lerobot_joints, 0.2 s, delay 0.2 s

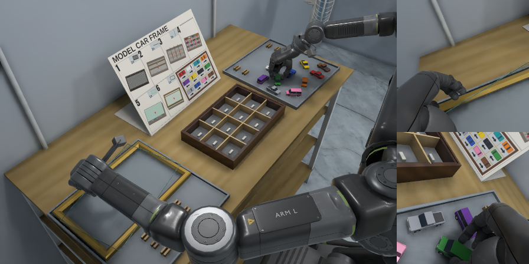R joints 62 82 -76 96 95 -38 -17, 460 -433 32, 0 0 -100, 90 43 0, 11, tips 15 28 124, 15 65 125, 6 44 74, -10 40 66, -22 39 59. L joints 84 46 -84 52 102 -48 2, 670 352 95, -2 -31 -95, -100 5 0, 80, tips 15 1 125, 24 -94 126, 6 -94 126, -10 -40 66, -21 -39 60. Torso joints 265. Base. Camera 129 701 868, 38 -60 -71, -85 -52 -1
{"right_j1.pos": 62.5, "right_j2.pos": 82.2, "right_j3.pos": -75.8, "right_j4.pos": 96.4, "right_j5.pos": 94.5, "right_j6.pos": -37.7, "right_j7.pos": -17.2, "right_grip.pos": 12, "right_thumb_x.pos": 15.2, "right_thumb_y.pos": 28.1, "right_thumb_z.pos": 124.1, "right_index_x.pos": 15.1, "right_index_y.pos": 65.2, "right_index_z.pos": 125.0, "right_middle_x.pos": 6.1, "right_middle_y.pos": 43.7, "right_middle_z.pos": 74.2, "right_ring_x.pos": -9.8, "right_ring_y.pos": 40.3, "right_ring_z.pos": 66.0, "right_little_x.pos": -21.5, "right_little_y.pos": 39.5, "right_little_z.pos": 59.5, "left_j1.pos": 83.8, "left_j2.pos": 45.9, "left_j3.pos": -83.6, "left_j4.pos": 52.1, "left_j5.pos": 102.1, "left_j6.pos": -47.6, "left_j7.pos": 1.8, "left_grip.pos": 83, "left_thumb_x.pos": 15.1, "left_thumb_y.pos": 0.8, "left_thumb_z.pos": 124.6, "left_index_x.pos": 23.9, "left_index_y.pos": -94.3, "left_index_z.pos": 125.7, "left_middle_x.pos": 6.2, "left_middle_y.pos": -93.9, "left_middle_z.pos": 125.6, "left_ring_x.pos": -10.0, "left_ring_y.pos": -40.4, "left_ring_z.pos": 65.8, "left_little_x.pos": -21.3, "left_little_y.pos": -39.1, "left_little_z.pos": 59.9, "t1.pos": 264.8, "forward.pos": 0.0, "left.pos": 0.0, "turn_left.pos": 0.0}

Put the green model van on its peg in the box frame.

{"right_j1.pos": 62.3, "right_j2.pos": 82.0, "right_j3.pos": -75.9, "right_j4.pos": 96.2, "right_j5.pos": 94.5, "right_j6.pos": -37.5, "right_j7.pos": -17.3, "right_grip.pos": 7, "right_thumb_x.pos": 15.2, "right_thumb_y.pos": 31.4, "right_thumb_z.pos": 123.8, "right_index_x.pos": 15.3, "right_index_y.pos": 60.4, "right_index_z.pos": 125.0, "right_middle_x.pos": 5.9, "right_middle_y.pos": 43.6, "right_middle_z.pos": 74.2, "right_ring_x.pos": -9.8, "right_ring_y.pos": 40.4, "right_ring_z.pos": 65.4, "right_little_x.pos": -21.1, "right_little_y.pos": 39.4, "right_little_z.pos": 58.8, "left_j1.pos": 83.8, "left_j2.pos": 45.9, "left_j3.pos": -83.6, "left_j4.pos": 52.1, "left_j5.pos": 102.1, "left_j6.pos": -47.6, "left_j7.pos": 1.8, "left_grip.pos": 83, "left_thumb_x.pos": 15.2, "left_thumb_y.pos": 0.7, "left_thumb_z.pos": 124.6, "left_index_x.pos": 23.6, "left_index_y.pos": -94.8, "left_index_z.pos": 125.6, "left_middle_x.pos": 6.2, "left_middle_y.pos": -94.1, "left_middle_z.pos": 125.6, "left_ring_x.pos": -10.0, "left_ring_y.pos": -40.4, "left_ring_z.pos": 66.0, "left_little_x.pos": -21.6, "left_little_y.pos": -39.7, "left_little_z.pos": 59.3, "t1.pos": 264.8, "forward.pos": 0.0, "left.pos": 0.1, "turn_left.pos": 0.0}
